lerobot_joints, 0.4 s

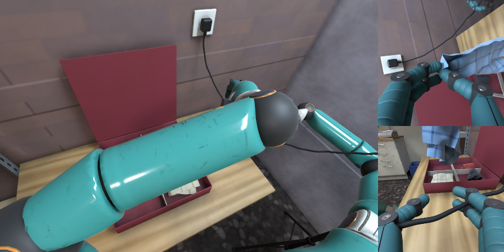R joints 27 80 13 97 150 -73 14, 470 -294 905, 13 96 -26, 99 -13 0, 36, tips 0 -27 146, 12 26 147, -12 26 147. L joints 153 50 -67 108 80 -75 65, 486 -108 1151, 66 -50 -56, -44 34 -83, 0, tips 0 6 143, 12 -6 145, -12 -6 145. Torso joints 310. Base. Camera 252 191 1447, 53 -39 -75, -51 -85 8
{"right_j1.pos": 27.3, "right_j2.pos": 80.5, "right_j3.pos": 13.2, "right_j4.pos": 97.4, "right_j5.pos": 150.2, "right_j6.pos": -73.4, "right_j7.pos": 13.7, "right_grip.pos": 28, "right_thumb_x.pos": 0.0, "right_thumb_y.pos": -26.9, "right_thumb_z.pos": 145.6, "right_index_x.pos": 11.5, "right_index_y.pos": 26.2, "right_index_z.pos": 147.1, "right_middle_x.pos": -11.5, "right_middle_y.pos": 25.5, "right_middle_z.pos": 147.0, "left_j1.pos": 152.9, "left_j2.pos": 49.5, "left_j3.pos": -66.6, "left_j4.pos": 107.8, "left_j5.pos": 79.7, "left_j6.pos": -74.5, "left_j7.pos": 64.6, "left_grip.pos": 0, "left_thumb_x.pos": 0.0, "left_thumb_y.pos": 6.1, "left_thumb_z.pos": 143.0, "left_index_x.pos": 11.5, "left_index_y.pos": -6.4, "left_index_z.pos": 145.0, "left_middle_x.pos": -11.5, "left_middle_y.pos": -5.5, "left_middle_z.pos": 144.8, "t1.pos": 309.8, "forward.pos": 0.0, "left.pos": 0.0, "turn_left.pos": 0.0}

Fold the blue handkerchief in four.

{"right_j1.pos": 27.2, "right_j2.pos": 80.5, "right_j3.pos": 13.2, "right_j4.pos": 97.4, "right_j5.pos": 150.2, "right_j6.pos": -73.4, "right_j7.pos": 13.7, "right_grip.pos": 28, "right_thumb_x.pos": 0.0, "right_thumb_y.pos": -27.6, "right_thumb_z.pos": 145.6, "right_index_x.pos": 11.5, "right_index_y.pos": 26.3, "right_index_z.pos": 147.0, "right_middle_x.pos": -11.5, "right_middle_y.pos": 24.9, "right_middle_z.pos": 146.9, "left_j1.pos": 152.0, "left_j2.pos": 46.6, "left_j3.pos": -66.7, "left_j4.pos": 106.1, "left_j5.pos": 79.3, "left_j6.pos": -73.0, "left_j7.pos": 63.3, "left_grip.pos": 0, "left_thumb_x.pos": 0.0, "left_thumb_y.pos": 1.6, "left_thumb_z.pos": 140.7, "left_index_x.pos": 11.5, "left_index_y.pos": -1.3, "left_index_z.pos": 142.8, "left_middle_x.pos": -11.5, "left_middle_y.pos": -1.6, "left_middle_z.pos": 142.9, "t1.pos": 309.8, "forward.pos": 0.2, "left.pos": 0.1, "turn_left.pos": 0.0}
